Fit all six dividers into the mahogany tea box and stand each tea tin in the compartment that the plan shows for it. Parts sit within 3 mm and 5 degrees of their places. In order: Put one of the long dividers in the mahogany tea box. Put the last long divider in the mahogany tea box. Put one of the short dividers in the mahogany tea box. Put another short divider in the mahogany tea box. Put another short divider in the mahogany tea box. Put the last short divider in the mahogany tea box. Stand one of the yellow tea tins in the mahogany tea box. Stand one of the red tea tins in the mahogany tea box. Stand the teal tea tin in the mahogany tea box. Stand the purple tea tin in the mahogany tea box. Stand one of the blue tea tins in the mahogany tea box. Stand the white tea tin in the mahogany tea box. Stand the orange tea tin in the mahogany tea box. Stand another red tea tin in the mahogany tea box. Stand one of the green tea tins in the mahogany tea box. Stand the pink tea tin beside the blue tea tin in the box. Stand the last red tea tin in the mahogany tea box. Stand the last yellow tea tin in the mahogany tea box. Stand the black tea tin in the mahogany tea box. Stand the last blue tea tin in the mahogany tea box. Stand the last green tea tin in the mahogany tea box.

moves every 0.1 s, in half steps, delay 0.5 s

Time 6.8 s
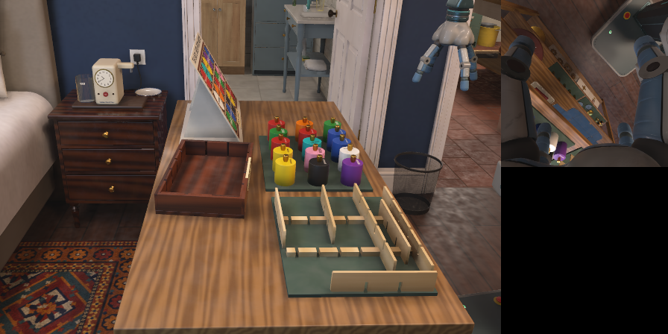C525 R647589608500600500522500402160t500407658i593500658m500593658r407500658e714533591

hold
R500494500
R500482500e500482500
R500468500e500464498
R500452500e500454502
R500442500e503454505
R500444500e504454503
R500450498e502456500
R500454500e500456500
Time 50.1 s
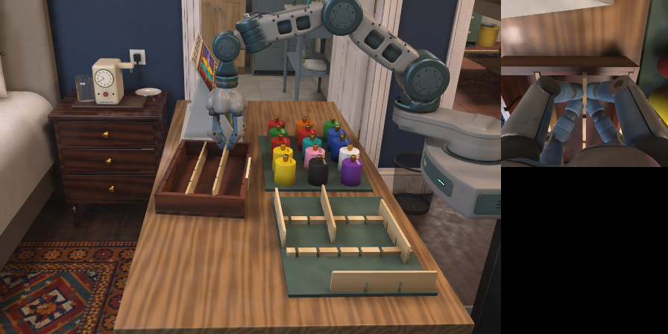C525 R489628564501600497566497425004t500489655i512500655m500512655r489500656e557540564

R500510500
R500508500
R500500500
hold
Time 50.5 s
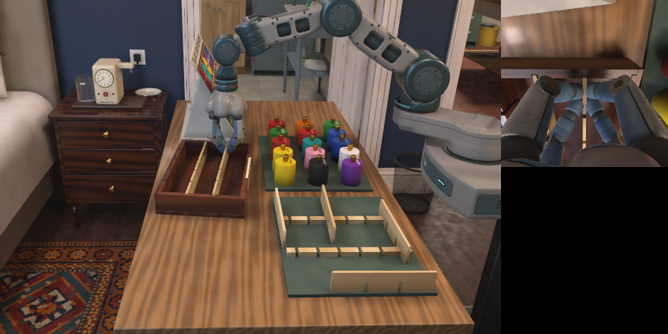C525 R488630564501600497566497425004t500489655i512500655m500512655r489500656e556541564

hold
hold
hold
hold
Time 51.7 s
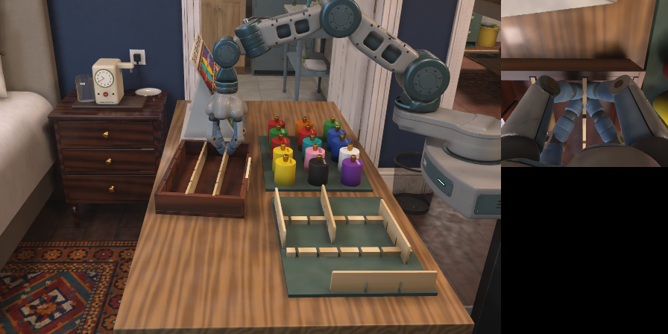C525 R488630564501600497566498425006t500488656i513500656m500513656r488500656e556541564

R507452446t500499499i500500499
R518468432500498500500t500497501i502500501m500502501r497500501
R520484437t500496502i503500502m500503502
R513492466i504500502m500504502r497500502
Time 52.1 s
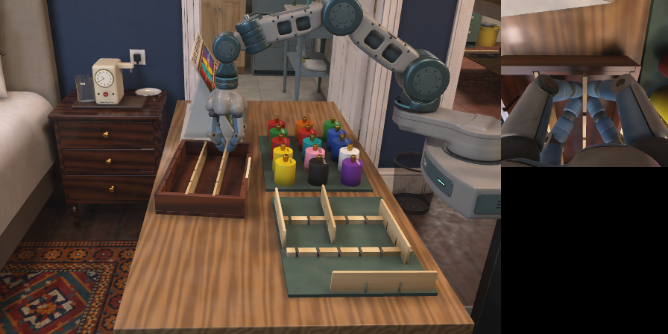C525 R488625562501600497566497425010t500486656i515500656m500515656r486500656e557539563

Rr497500501
R500500502500500500500t500499501
hold
hold
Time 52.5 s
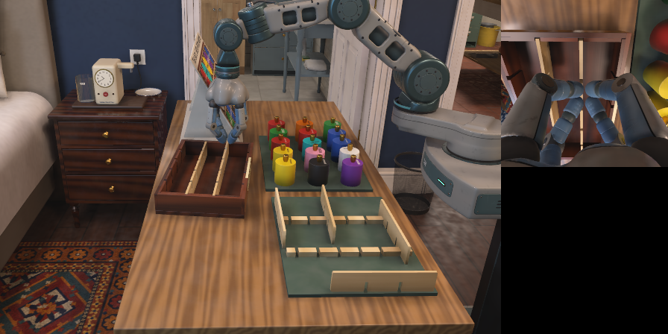C525 R491617550500600497567498426012t500484655i516500656m500516656r484500656e561534557

R517502462500498500500t500499500i501500500m500501500r499500500
R534502421502496500500
R544500399502494500500
R542500403t500499500i501500500m500501500r499500500
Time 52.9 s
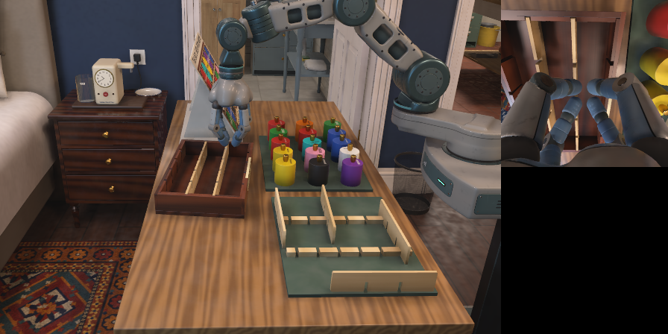C525 R492617548500600497567498426019t500481657i519500657m500519657r481500657e561533556

R540500407500496500500m500501500
R542500407502494500500
R542500405502494500500
R540502403t500499500i501500500m500501500r499500500
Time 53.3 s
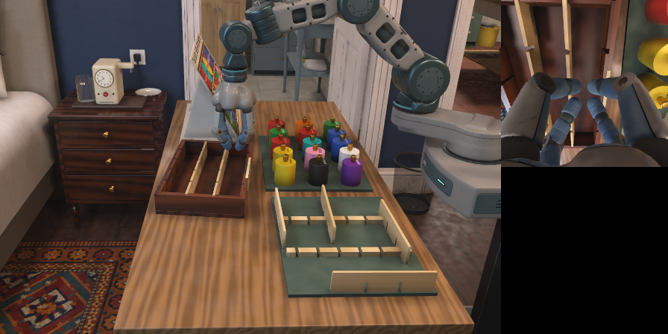C525 R497617534500600498569499427020t500480657i520500657m500519657r480500657e565530550

R540502407500496500500e511502458
R538502411500494500500
R534506419500496500500
R530514427
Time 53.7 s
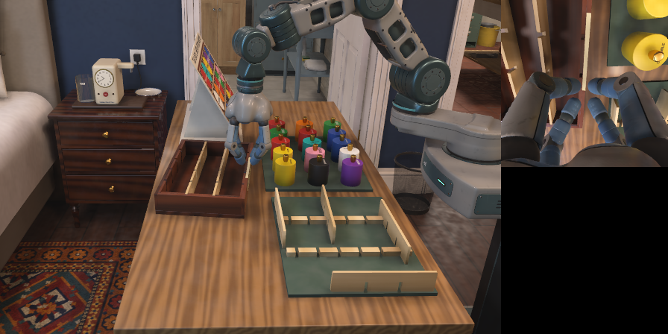C525 R505617517500600499571500430022t500480657i520500657m500520657r479500657e569526541

R525522441
R521524453500498500500
R515522464
R511518474
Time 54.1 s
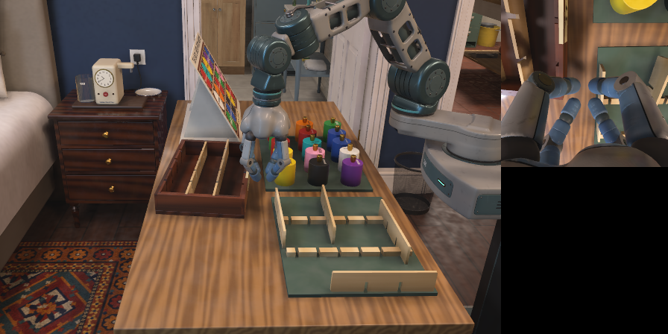C525 R513618497499600500573500432023t500479657i521500657m500521657r479500657e571527531

R508510486
hold
hold
hold
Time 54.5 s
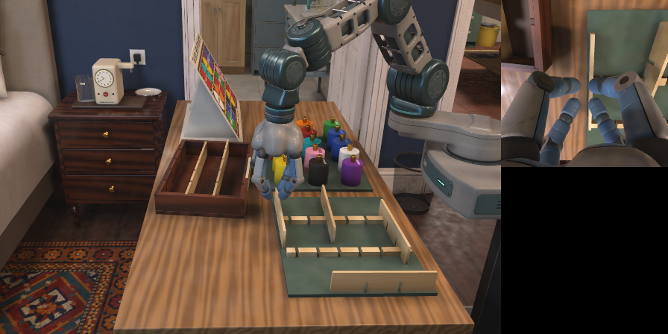C525 R518623485499600500574501432023t500479657i521500657m500521657r479500657e571528525

R502504502
R502510502500500498500
R504514500
R504516500
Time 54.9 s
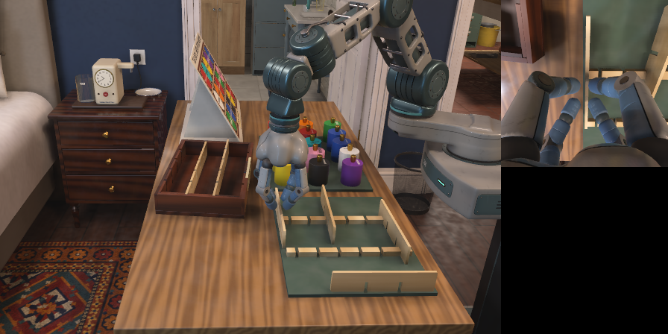C525 R519624483499600500574501433023t500479657i521500657m500521657r479500657e571528523

R504520500
R502520500
R502518500
R500512500
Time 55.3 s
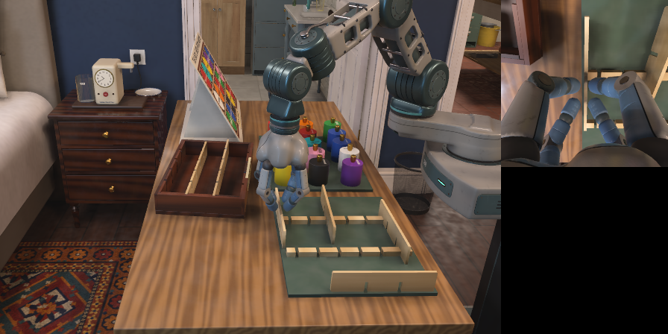C525 R520626483500600500574500433023t500479657i521500657m500521657r479500657e571529523

R500506502
hold
hold
Rt500505500i495500500m500495500r505500500
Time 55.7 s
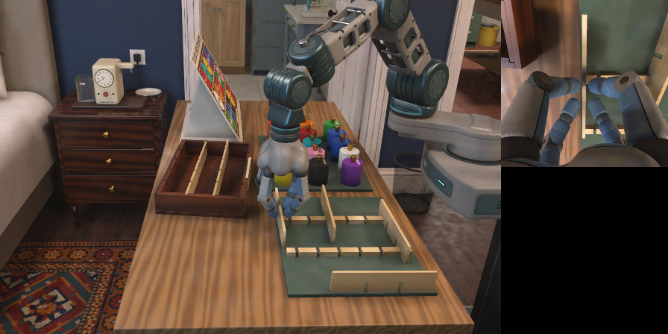C525 R521630483500600500574500433023t500479657i521500657m500521657r479500657e570530522

hold
Rt500505500i495500500
Rt500505500i495500500m500495500r505500500
Rt500505500i495500500m500495500r505500500
Rt500501500i497500500m500495500r505500500
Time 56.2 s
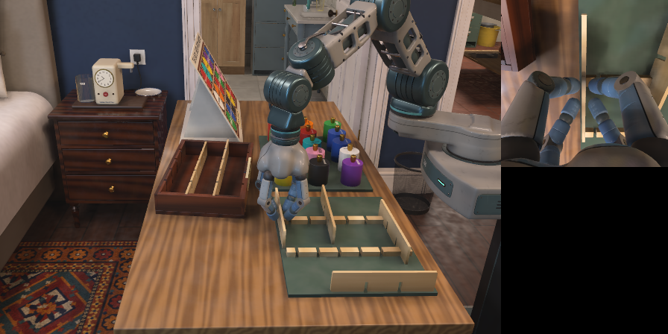C525 R521631483500600500574500433023t500479657i521500657m500521657r479500657e570530522

Rt500506496i491500495m500491495r508500495
Rt500517489i474500483m500475483r525500484
Rt500527482i461500469m500462469r538500470
Rt500528481i459500466m500460466r540500467
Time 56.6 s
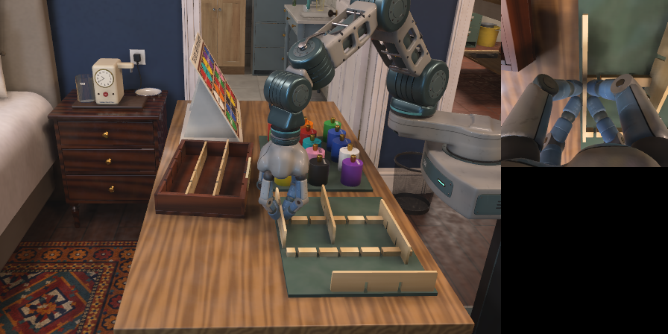C525 R521631483500600500574500433012t500485658i516500658m500516658r484500658e570530522

Rt500525482i462500467m500462468r537500468
Rt500524483i463500469r536500470
Rm500465470
Rm500465470
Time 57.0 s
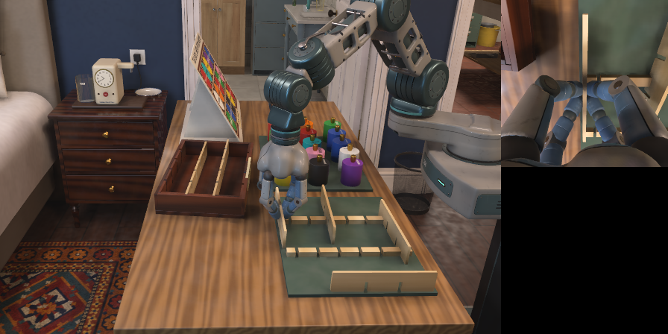C525 R521631483500600500574500433004t500489655i512500656m500511656r488500656e570530522

hold
Rt500502499i492500496m500492496r508500496
Rt500512492i476500483m500477484r523500484
Rt500522484i464500469m500464470r536500470
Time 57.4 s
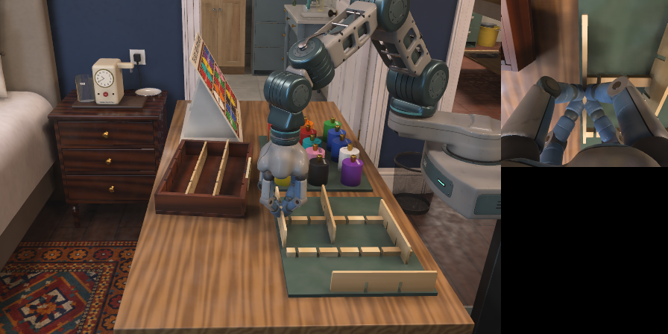C525 R521631483500600500574500433000t500491654i509500655m500509654r491500654e570530522

R500496500i463500468m500464469r536500469
R500494500t500516490i473500480m500473480r527500480
Rt500502499i493500496m500493496r507500496
Rt500491503i509500502m500509502r491500502
Rt500491503i509500502m500510502
Rt500492502i508500502r492500502
hold
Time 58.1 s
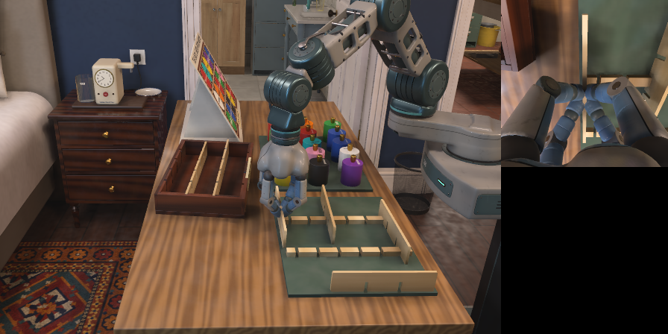C525 R521630483500600500574500433000t500491654i509500655m500509655r491500655e570530523

Rm500502501
R500502500
R500506500i501500500
R500508500
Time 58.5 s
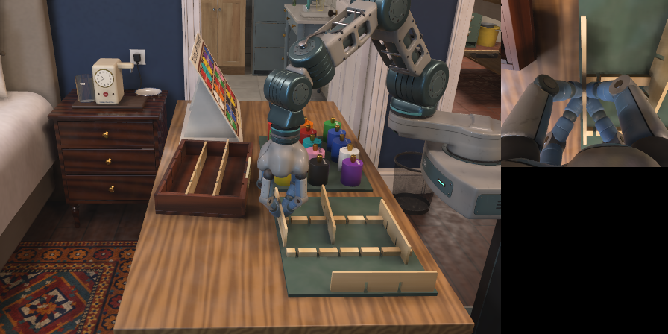C525 R521630483500600500574500433016t500482657i517500657m500517657r483500657e570530523

R500508500
hold
hold
Rt500504500i495500500m500495500r504500500
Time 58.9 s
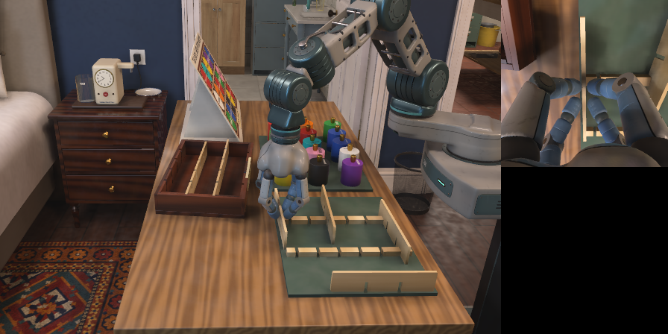C525 R520631483500600500574500433020t500481657i519500657m500519658r481500657e570530522

hold
Ri495500500m500495500r504500500
Rt500504500i495500500m500494500r504500500
Rt500504498i492500496m500492496r507500496
Rt500515491i476500484m500475484r524500485
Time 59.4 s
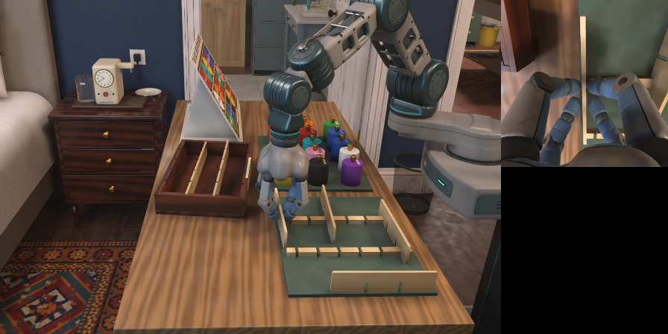C525 R520632483500600500574500433020t500481657i519500657m500519658r481500657e569531522

Rt500525482i463500470m500462469r537500470
Rt500527481i461500467m500460466r540500467
Rt500524483i463500469m500462468r538500469
Rt500521486r535500471
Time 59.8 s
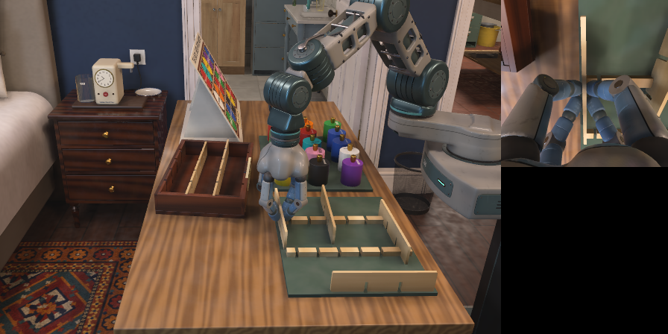C525 R520632483500600500574500433011t500485658i514500658m500514658r485500658e569531522

hold
hold
R500494500
R500486500
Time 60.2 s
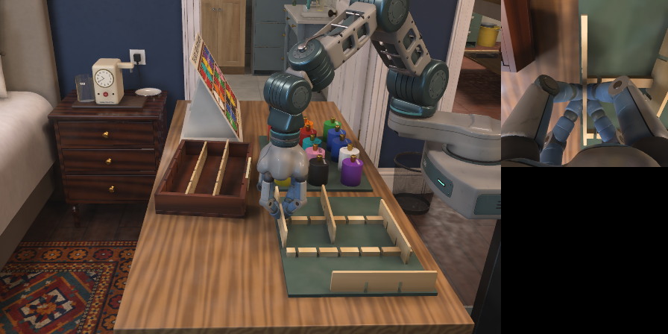C525 R520632483500600500574500433000t500491653i509500655m500510655r491500654e569531522

R500476500
R500468500
R500456500
R500448500
R500452500
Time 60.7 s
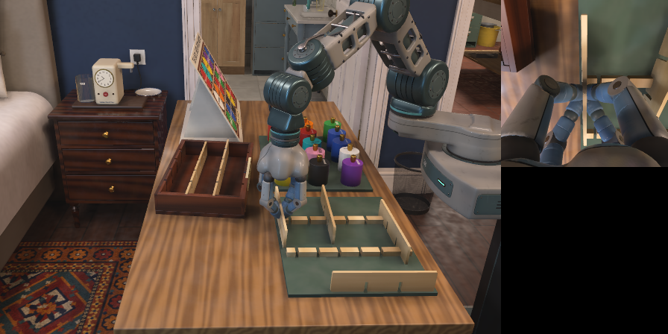C525 R520631483500600500574500433000t500491653i509500655m500509655r491500654e570530522

R500462500
R500480500
hold
hold
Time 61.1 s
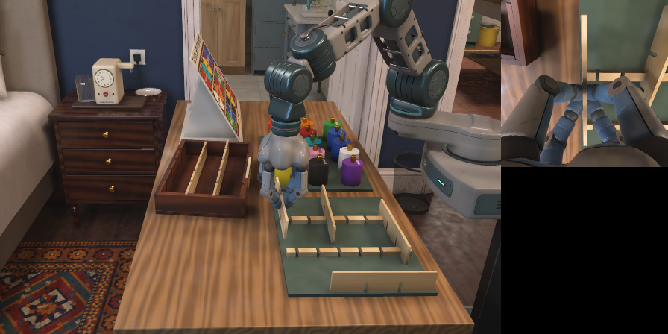C525 R520623483500600500574500433000t500491653i509500655m500509655r491500654e572527524

R492500504500508498500
R484498510500518498500
R474500517500528500500
R468500521500534500500
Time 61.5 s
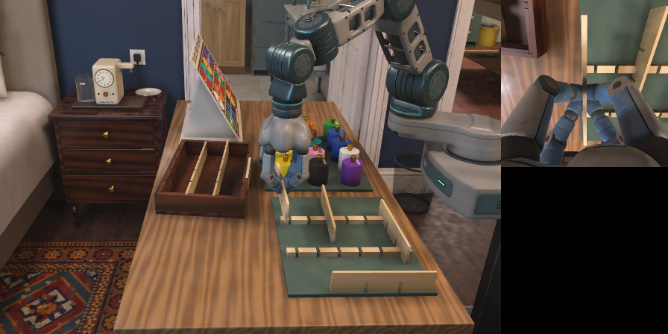C525 R521616483500600500574500433000t500491653i509500655m500509655r491500654e573526525

R467500523500538500500
R467500523500540500500
R467498523500540500500
R464498521498538500500t500519488
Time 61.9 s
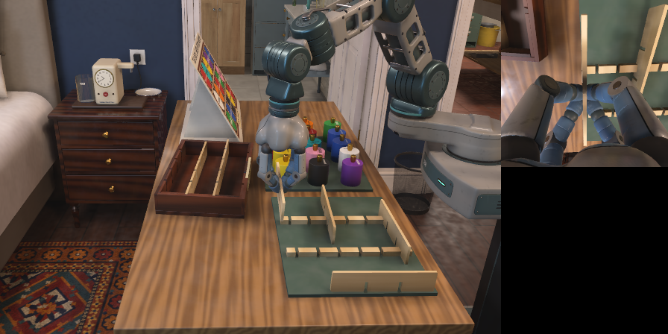C525 R518616484501600500568499426000t500491653i509500655m500509655r491500654e571526525

R465500523500538500500
R465500523500538502500
R465498523500538502500e480516510
R465500523500538500500
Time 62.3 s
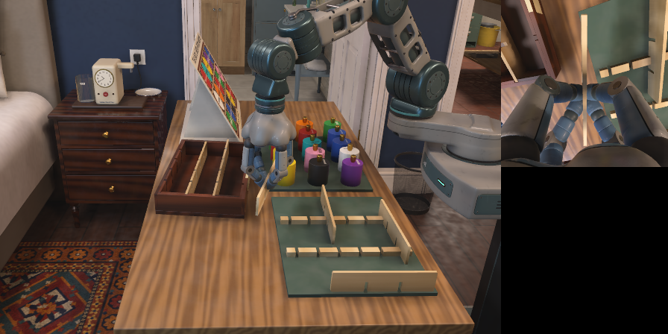C525 R511616489501600500544499410000t500491653i509500655m500509655r491500654e568528526

R465500523498538500500
R464500519498538500500
R467498521500538500500
R467498525500540500500
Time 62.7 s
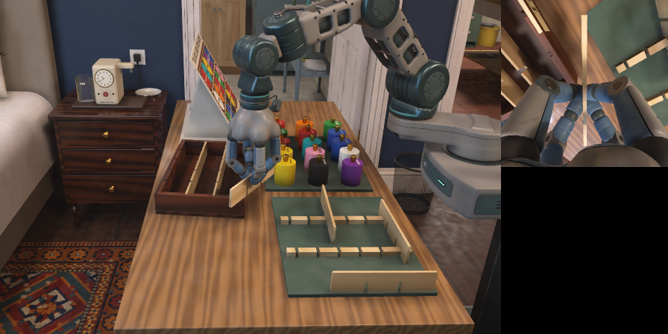C525 R504616494500600499517499401000t500491653i509500655m500509655r491500654e563531528

R465500523500540500500
R464500521500538500500
R466500521500538500500
R467498523498538502500
